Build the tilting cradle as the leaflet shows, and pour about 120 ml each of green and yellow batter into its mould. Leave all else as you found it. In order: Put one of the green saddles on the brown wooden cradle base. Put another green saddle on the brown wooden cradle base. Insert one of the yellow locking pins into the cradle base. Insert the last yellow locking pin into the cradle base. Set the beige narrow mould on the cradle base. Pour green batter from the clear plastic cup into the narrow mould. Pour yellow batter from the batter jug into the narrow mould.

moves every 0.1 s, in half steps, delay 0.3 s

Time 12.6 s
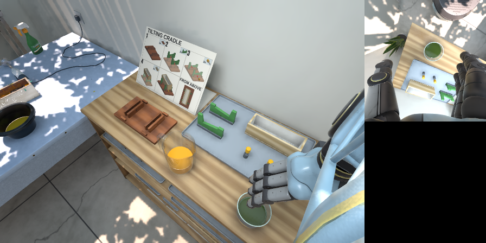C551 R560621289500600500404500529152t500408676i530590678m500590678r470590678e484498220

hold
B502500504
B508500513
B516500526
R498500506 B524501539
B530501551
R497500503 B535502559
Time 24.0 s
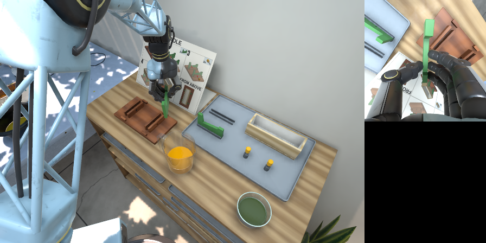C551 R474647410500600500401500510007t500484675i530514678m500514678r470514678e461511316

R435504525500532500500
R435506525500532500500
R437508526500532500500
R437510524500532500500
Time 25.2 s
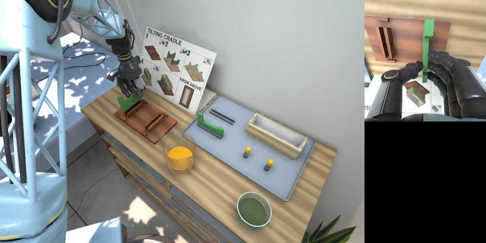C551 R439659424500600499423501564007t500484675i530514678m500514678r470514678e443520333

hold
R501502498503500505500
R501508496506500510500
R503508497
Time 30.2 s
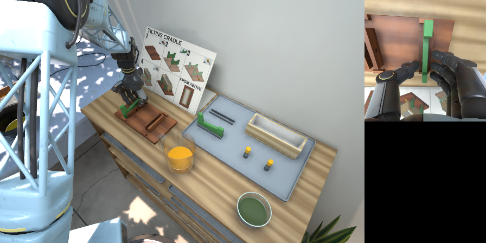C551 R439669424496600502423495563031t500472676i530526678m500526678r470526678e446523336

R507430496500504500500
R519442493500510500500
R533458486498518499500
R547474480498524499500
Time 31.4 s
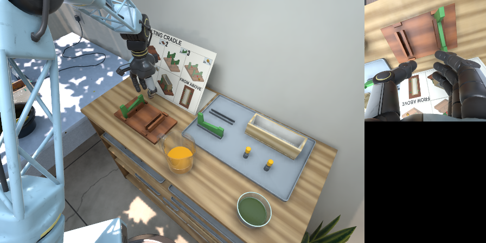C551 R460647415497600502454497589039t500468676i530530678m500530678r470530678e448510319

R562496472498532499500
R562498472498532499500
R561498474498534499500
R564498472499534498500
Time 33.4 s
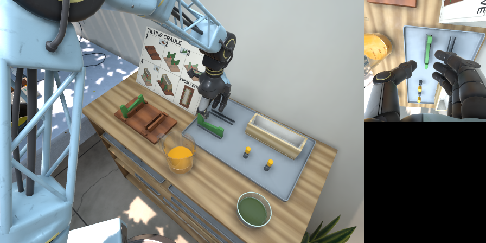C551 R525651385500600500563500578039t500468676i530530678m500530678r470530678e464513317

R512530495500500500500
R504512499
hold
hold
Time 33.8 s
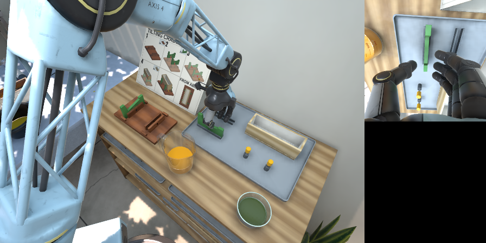C551 R529663383500600500563500577039t500468676i530530678m500530678r470530678e469517321

hold
R500504500t500503500i500497500m500498500r500496500
R500512500t500504500i500496500m500496500r500495500e508504500
R500522500t500504500i500496500r500495500
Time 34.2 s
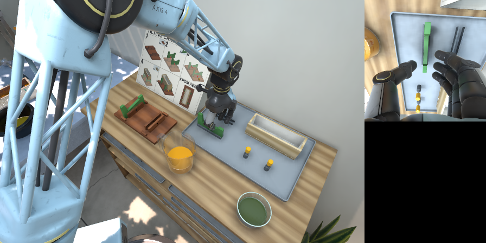C551 R530664383500600500563500577039t500468676i530530678m500530678r470530678e469517321

R501528498t500504500i500496500m500496500r500496500
R498532499t500499500i500501500m500501500r500499500
R498532501t500504499i500498500m500498500r500497499
R498524499t500501500i500499500m500500501r500499500
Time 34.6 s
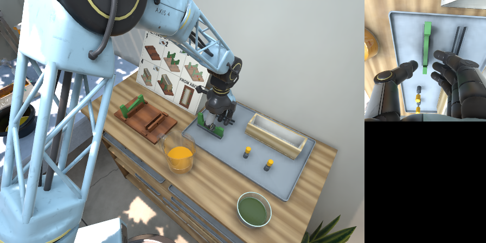C551 R530667383500600500564500577032t500471675i530526678m500527678r470526678e471519323

R500514500t500501500i500499500m500501500
R500504500t500505498i500497499m500498499r500497499
R500502500t500500501i500499500m500498500r500499500
Rt500501500m500499500
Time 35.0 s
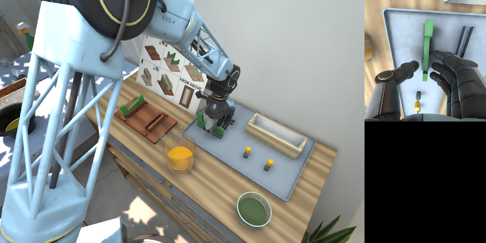C551 R529673383500600500563500577029t500473675i530525678m500526678r470524678e473522325

Rt500505499i500497500m500497500r500497500
Rt500501500i500498500m500498500r500498500
Rt500503501i500496500m500496500r500496500
Rt500502501i500496500m500496500r500496500
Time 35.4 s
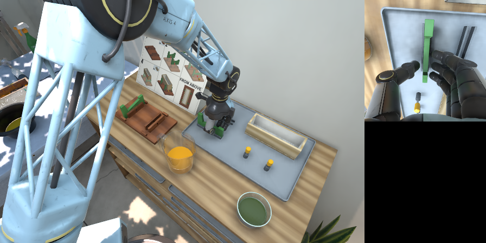C551 R529674383500600500563500577027t500475675i530524678m500525678r470523678e473522325

Rt500503501i500496501
Rt500504500i500496500m500496500r500496500
Rt500504500i500496500m500496500r500496500
Rt500505500i500495500m500496500r500496500
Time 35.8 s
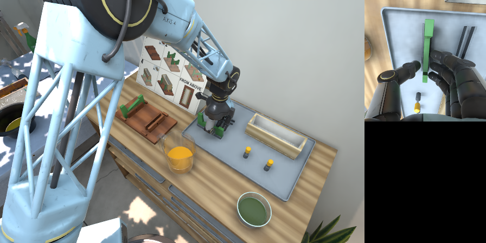C551 R529674383500600500563500577019t500478676i530519678m500520678r470518678e473522325

Rt500504500i500495500m500496500r500496500
Rt500499500i500495500m500496500r500501500
Rt500499500i500501500m500496501
Rt500501499i500499499m500501500r500499499
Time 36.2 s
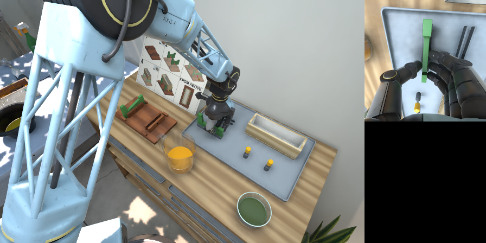C551 R529674383500600500563500577011t500482676i530515678m500516678r470515678e473522325

Rt500510497i500495498m500498499r500495499
Rt500517494i500491497m500494497r500491498
Rt500520491i500489496m500491496r500490496
Rt500518492m500490496r500489496
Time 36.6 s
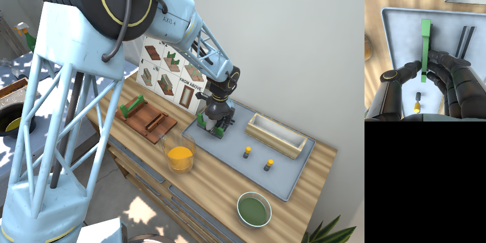C551 R529674383500600500563500577010t500481676i530514678m500515678r470515678e473522325

Ri500488496
hold
hold
R498488499
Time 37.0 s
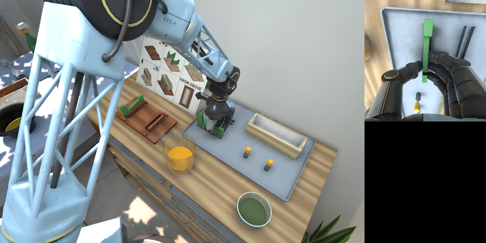C551 R529674383500600500563500577007t500484675i530514678m500514678r470514678e473522325

R498474499
R498454499
R498440501500498500500
R492438506500494500500
R483444510500490500500
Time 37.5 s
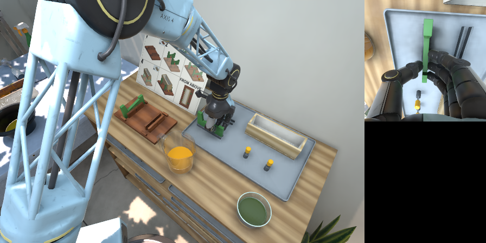C551 R529669383500600500564500577007t500484675i530514678m500514678r470514678e471519323

R471460515498482499500
R462474518498474499500
R456484525499470502500
R453490526499468502500
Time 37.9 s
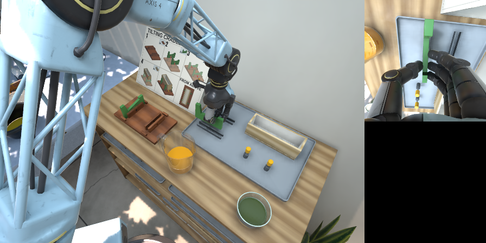C551 R526657385501600500557499582007t500484675i530514678m500514678r470514678e466514318

R451492528500466500500
R449494527500466500500
R449494527499466502500
R451494526499466502500
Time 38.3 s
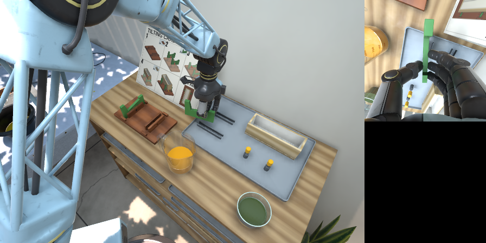C551 R516654391501600500536500593007t500484675i530514678m500514678r470514678e463512317

R451492528502466501500
R449492525502468501500
R450492521500468500500
R453494520499466502500i500488495r500488495
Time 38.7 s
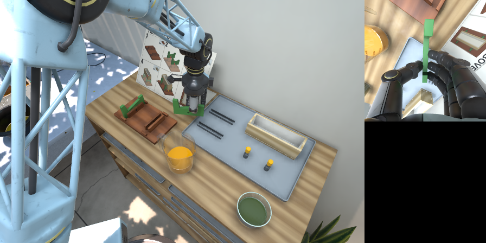C551 R505653397500600500511500599007t500484675i530514678m500514678r470514678e461512317

R453496514501466502500
R454498508501466502500
R456498502502466501500
R456498500502466501500
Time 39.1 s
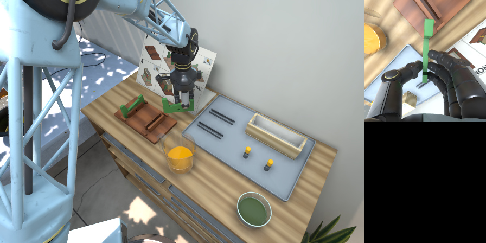C551 R494652401499600500486499599007t500484675i530514678m500514678r470514678e459511317

R457500496501468502500
R457500496501468502500
R457498498501466502500
R455498498501466502500
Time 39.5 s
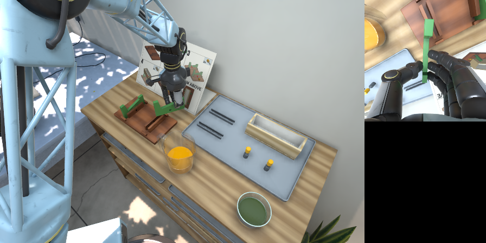C551 R485652401499600501461498592007t500484675i530514678m500514678r470514678e458509315

R457500498501468502500
R458504501501468502500
R460510501501470502500
R465518500502474501500
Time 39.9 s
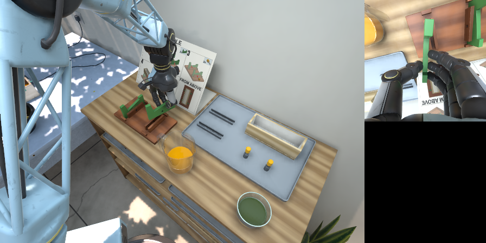C551 R475652401497600502440497580007t500484675i530514678m500514678r470514678e457508313

R471530500502480501500
R479538502501488502500t500516493
R489536503501494502500
R496524501500496500500
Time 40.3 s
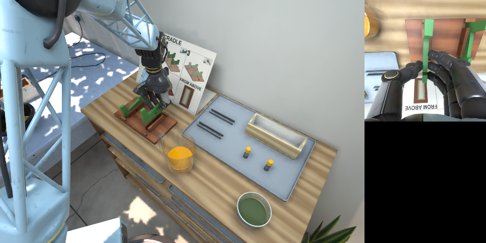C551 R468656401496600503425495566007t500484675i530514678m500514678r470514678e457509315

R498512499
R498504499500500500500
R500500500
hold
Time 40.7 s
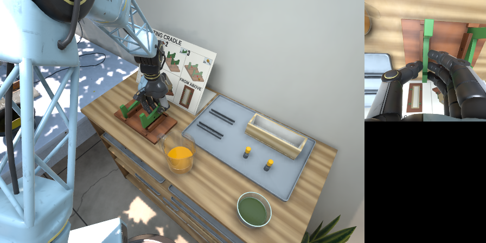C551 R466661402495600503423495563007t500484675i530514678m500514678r470514678e458511318

R500498500
hold
R500500500501500498500
R500502500499500496500
R499504502
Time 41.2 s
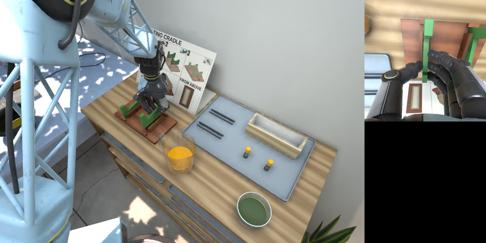C551 R466661402495600503423495564007t500484675i530514678m500514678r470514678e458511318

R499506502499500498500
R500508500
R499506498
R501506498
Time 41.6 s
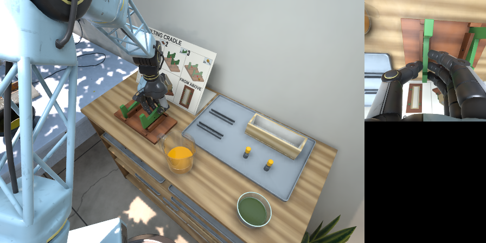C551 R466662402498600502423497564007t500484675i530514678m500514678r470514678e457512319

R502508501
R500510500
R500510500
R500508500
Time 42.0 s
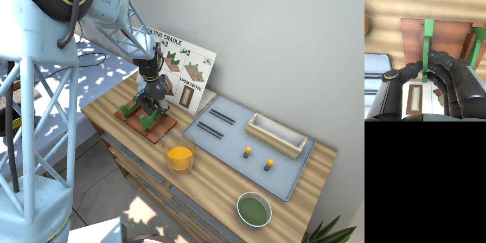C551 R466664402498600502423497564007t500484675i530514678m500514678r470514678e457512320

R500506500
R500504500
hold
R500500500
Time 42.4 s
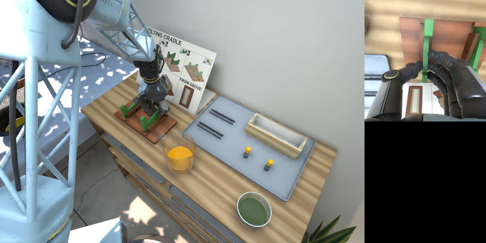C551 R466666402498600502423497564007t500484675i530514678m500514678r470514678e457513321

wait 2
R498502499499498502500
R498506499
R501508498
R500510500
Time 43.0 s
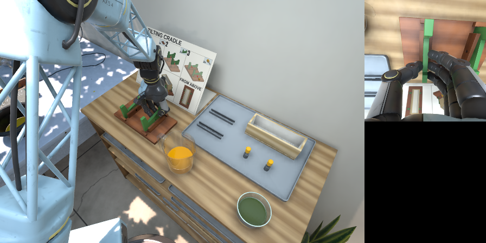C551 R466666402497600502423497563007t500484675i530514678m500514678r470514678e458514321

R500512500
R500512500
R498512499
R498510499
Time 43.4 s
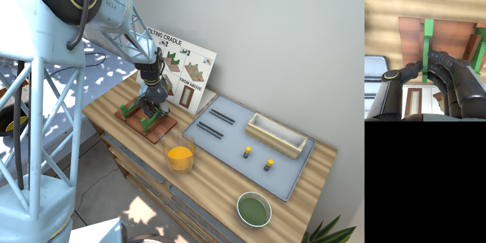C551 R466669402497600502422497563007t500484675i530513678m500514678r470514678e458515323

R500508500t500515494m500490496r500487494
hold
R501506498
hold
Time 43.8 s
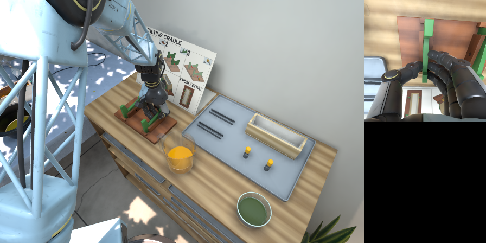C551 R466671402497600502423497563007t500484675i530513678m500514678r470513678e458515324

hold
R501504498
R501502498t500512495i500491497m500493497r500491496
Rt500504499i500497499m500498499r500497499
Rt500499500i500501500m500501500r500501500
hold
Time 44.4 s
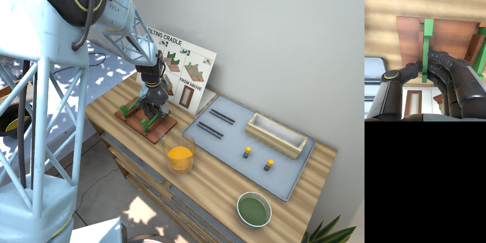C551 R466671402497600502423496563007t500484676i530513678m500514678r470513677e459516324

R500502500i500501500m500501500r500501500
Rt500500499i500501500m500501500r500501500
Rt500498500i500504500m500503500r500503500
Rt500493500i500510500m500508500r500507500
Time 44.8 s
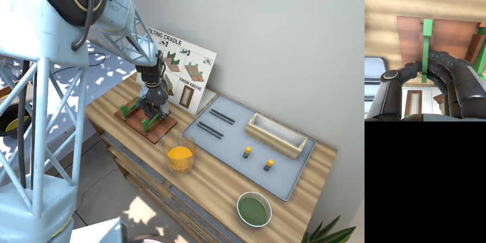C551 R466671402497600502423497563010t500481676i530514678m500515678r470515678e459515324

Rt500492500i500511500m500509500
Rt500495500i500510500m500509500
Rt500499500i500502500m500503500
Ri500498500m500500501r500501500
R500498500t500497500i500500501m500501500r500504500
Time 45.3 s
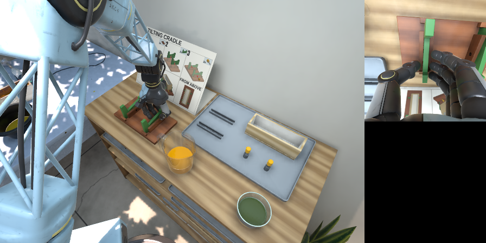C551 R466671402497600502422497563025t500475676i530525678m500523678r470521678e459516324

R500488500t500494500i500505500m500505500r500507500
R500474500t500490500i500509500m500509500r500510500
R502452499t500489500i500511500m500511500r500511500
R504436499501502498500t500488500i500511500m500511500r500512500
